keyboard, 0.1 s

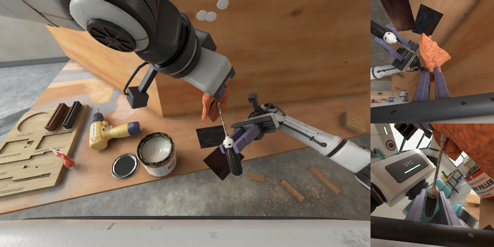R 122 299 156, -73 -20 -66, -53 77 35, 32. L 83 197 265, 53 70 47, -67 0 74, 10. Base. Head 0 51. Camera 1365, 0 78 62, 100 0 0

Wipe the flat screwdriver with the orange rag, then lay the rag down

R> x32 L> d2 f5 s7 x5
